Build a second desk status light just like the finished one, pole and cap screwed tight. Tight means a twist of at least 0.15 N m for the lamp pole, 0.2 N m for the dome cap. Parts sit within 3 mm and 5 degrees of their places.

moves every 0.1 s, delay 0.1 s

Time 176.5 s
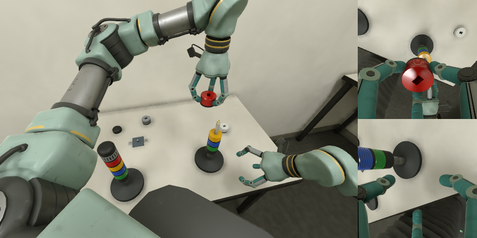C545 R563630320458581542547559434081t500452646i542524646m458524647e631584241 L526573350500600500536500593044t500529646i525486646m474485646e457535351 E528545

R491514505508492499500 L528498489500497499500
R493508504506495499500 L519498492500498499500
R495505503504497499500 L511499494
R497502502 L505499497
hold
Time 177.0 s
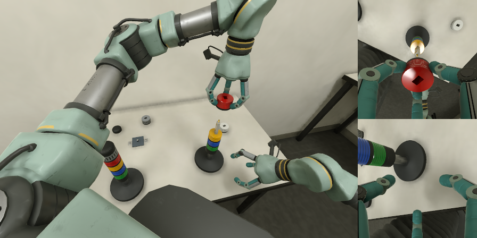C545 R560635322455577546554564445081t500452646i542524646m458524647e629589240 L536572346500600500532501595044t500529646i525486646m474485646e469535349 E528545

L499499500
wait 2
L497503500500499500500
L496508500
L496515501
L496519501
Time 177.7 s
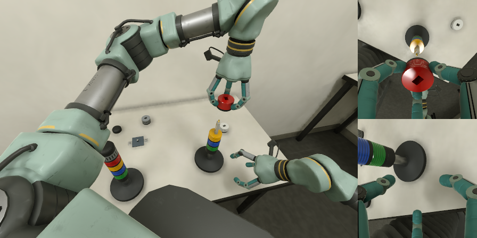C545 R560635322455577546554564446081t500452646i542524646m458524647e629589240 L536573345500600500531500595044t500529646i525486646m474485646e470536349 E528545

L496523501
L496524501
L497525500
L497523499
L497521499
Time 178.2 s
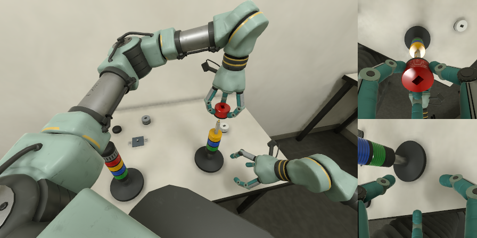C545 R560635322455577546554564446081t500452646i542524646m458524647e629589240 L536582346500600499531501595044t500529646i525486646m474485646e468543351 E528545

L497518500
L498514500
L498511500
L498508500
L498507500
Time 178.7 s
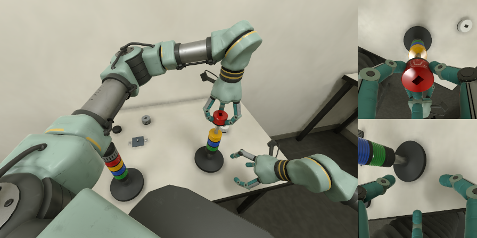C545 R560635322455577546554564446081t500452646i542524646m458524647e629589240 L536590346500600500531500595044t500529646i525486646m474485646e468548351 E528545

L498507500
L498507500
L498506500
L498505500
L498503500
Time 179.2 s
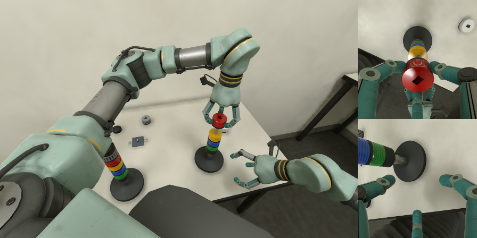C545 R560635322455577546554564446081t500452646i542524646m458524647e629589240 L536593346500600500531501595044t500529646i525486646m474485646e468551351 E528545

Li478512490
hold
hold
L498502500
L498506500
L498512500
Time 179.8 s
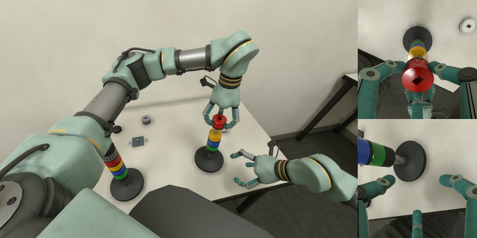C545 R560635322455577546554564446081t500452646i542524646m458524647e629589240 L536594346500600500531500595044t500529646i525485646m474485646e468551351 E528545

L498516500e500516499
Re498502500 L498518500
L498518500
L498520499
L499518500
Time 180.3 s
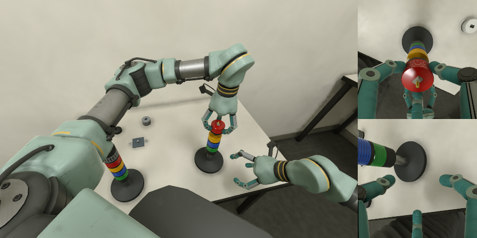C546 R559637320455577546554564446081t500452646i542524646m458524647e628591237 L535603343500600500531500595044t500529646i525485646m474485646e466559349 E528545

L499513499
L498511499
hold
hold
hold
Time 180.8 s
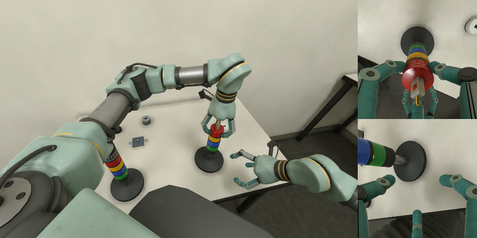C545 R560636322455577546554564445081t500452646i542524646m458524647e629590240 L536607346500600500531500595044t500529646i525485646m474485646e467562351 E528545

L498504499t500491497i489507496m511507496
Lt500500501i499500500m501500500
Lt500501500i501499500m499499500
Lt500502500i502499500m498499500
Lt500503499i503498500m497498500
Lt500507500i508495500m493496500
Lt500517500i514492500m487492500
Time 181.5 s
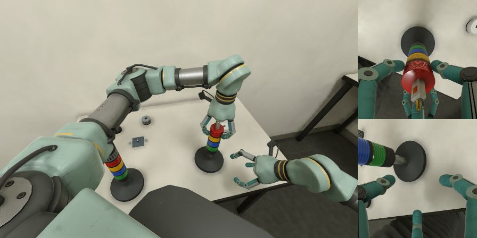C545 R560636322455577546554564445081t500452646i542524646m458524647e629590240 L536608345500600500531500595052t500534646i529483647m470483646e467562351 E528545

Lt500514500i512493500m489494500
Lt500508500m493496500
hold
hold
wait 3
L499491500
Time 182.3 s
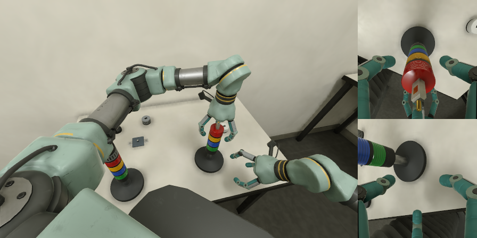C545 R560636322455577546554564445081t500452646i542524646m458524647e629590240 L536608345500600500531500595081t500549646i542476647m458476646e467562351 E528545

L499482501
L499469501
L498460502
L496451503501501500500
L492447506501504500500
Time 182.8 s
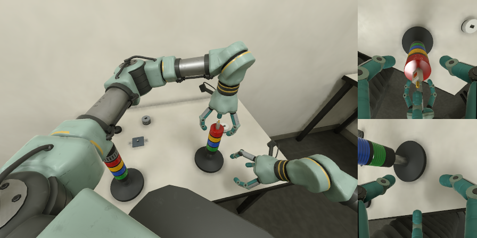C545 R560636322455577546554564445081t500452646i542524646m458524647e629590240 L536598346500600500531500595081t500549646i542476647m458476646e467557351 E528545

L481455515501508500500
L469469524500512500500
L460486532500514500500
L455496535500515500500
L454504535500514500500
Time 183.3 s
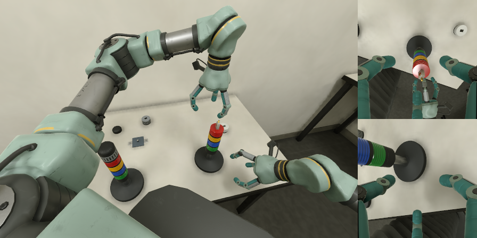C545 R560636322455577546554564445081t500452646i542524646m458524647e629590240 L526584354500600501544499590081t500549646i542476647m458476646e459543352 E528545

L453508535500513500500
L453511534500513500500
L453511534500513500500e463507496
L453512533500512500500
L453512533500512500500
